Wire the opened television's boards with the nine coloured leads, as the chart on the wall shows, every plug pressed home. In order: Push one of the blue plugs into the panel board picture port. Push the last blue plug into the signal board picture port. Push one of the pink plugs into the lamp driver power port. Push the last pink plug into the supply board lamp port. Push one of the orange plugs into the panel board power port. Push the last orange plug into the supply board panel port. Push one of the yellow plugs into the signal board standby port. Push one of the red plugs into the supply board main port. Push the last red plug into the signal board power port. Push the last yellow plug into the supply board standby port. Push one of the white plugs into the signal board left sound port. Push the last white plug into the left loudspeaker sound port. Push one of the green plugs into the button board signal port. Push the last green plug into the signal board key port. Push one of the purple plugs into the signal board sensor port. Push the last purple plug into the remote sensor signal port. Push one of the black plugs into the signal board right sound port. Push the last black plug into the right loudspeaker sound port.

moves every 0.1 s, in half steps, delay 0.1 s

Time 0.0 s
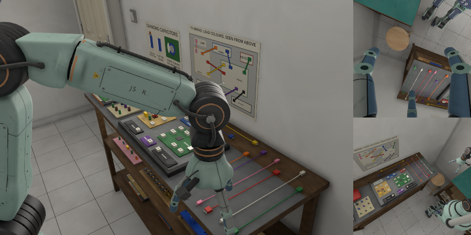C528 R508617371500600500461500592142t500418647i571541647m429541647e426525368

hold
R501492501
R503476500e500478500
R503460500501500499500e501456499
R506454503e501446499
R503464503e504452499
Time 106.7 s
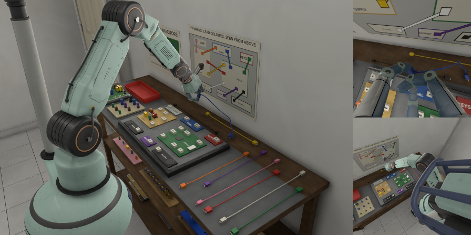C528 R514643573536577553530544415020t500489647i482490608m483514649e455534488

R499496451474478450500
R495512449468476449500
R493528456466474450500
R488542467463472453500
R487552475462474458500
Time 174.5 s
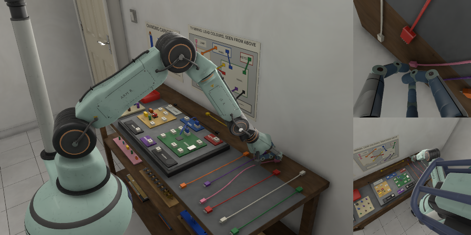C528 R580677487562577515446528579019t500485640i488493624m481511646e493557464

R499524498499500506500
R499514498
hold
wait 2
Rt500499500
R501498502
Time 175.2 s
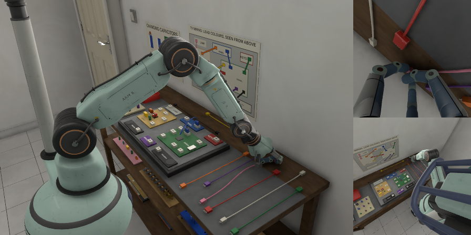C528 R580681487559580514444527579019t500485640i488493624m481511646e494560464

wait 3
Rt500499500i498499498
hold
Rt500499500
Rt500499500i499499498
Rt500499500i499499498
Rt500499500i499499498
Rt500499500i498499498
Rt500499500
Rt500499500i498499498
Rt500499500
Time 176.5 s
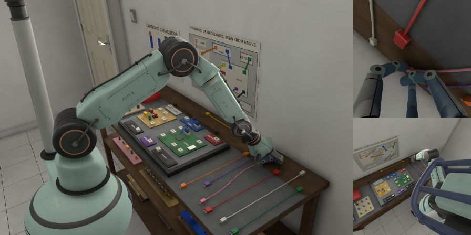C528 R580680488559580514444527579024t500481640i484491619m481511646e494560464

Rt500499500
Rt500499500i500500499
Rt500499499i499500495
R500500500503500500500t500500499
R500498500507500503500i499500495
R500498500510498503500i500500495
R502498499510498503500i500500495
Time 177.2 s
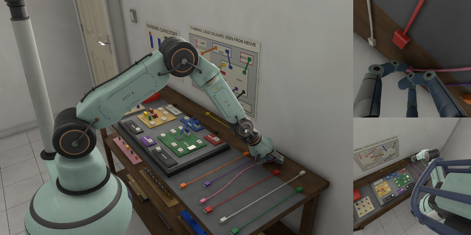C528 R580680488558580517444524579026t500480639i483490613m481511646e494560463

R502500499511498502500i500500495
R501502502512498503500i500500495
R500506503516498505500i500500496
R500508500519498506500i500500497
R499506498512498503500
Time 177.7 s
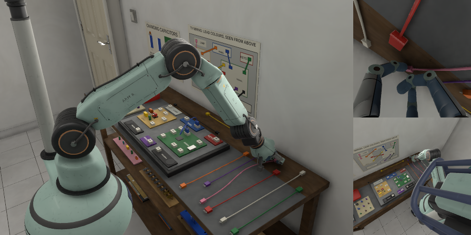C528 R581681488555579528442512581026t500480639i482490606m481511646e496561460

hold
Rt500502497
Rt500500498
Rt500508497m507496501
Rt500507500
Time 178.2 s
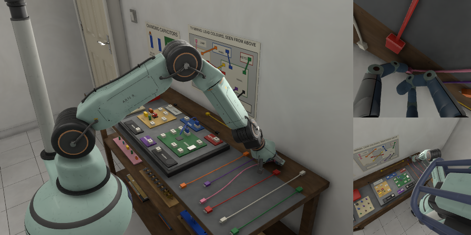C528 R580681488554578531441509580025t500481637i482490605m481511646e497562458

Rt500506501m507496500
Rt500501502
Rt500500501m504497498
Rt500501499m506496497
Rt500502497m507495496
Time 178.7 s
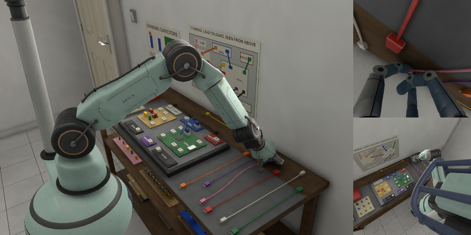C528 R580681488554578531441508580017t500487638i482490605m486508647e497562458

Rm509494496
Rm509494495
Rt500503497m510493495
Rt500504496
hold
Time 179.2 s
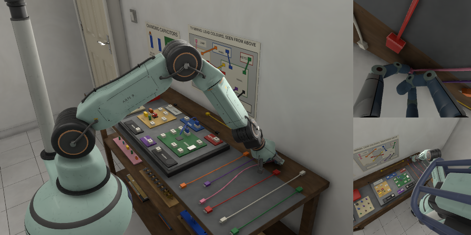C528 R581681488554578531441508581016t500486637i482490605m488507647e497562458

hold
Rt500471512i520511532m505496497
R500498500t500455513i528516540m517490489
R499488498t500468511i519511532m526485481
R499480498t500490503i503502506m515492485
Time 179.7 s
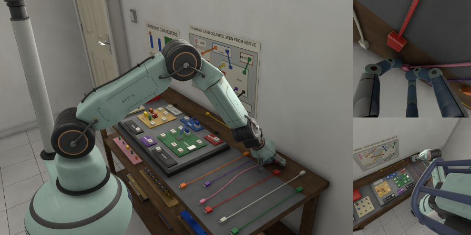C528 R580680488554578531441509580020t500458648i498497633m495505644e496561458

R500468500t500509499i490499495m520485482
R500460500i488501493m516486485
R500464500t500479498i521521512m478508507
R498472501501502502500t500484499
R498486501511518505500t500493499
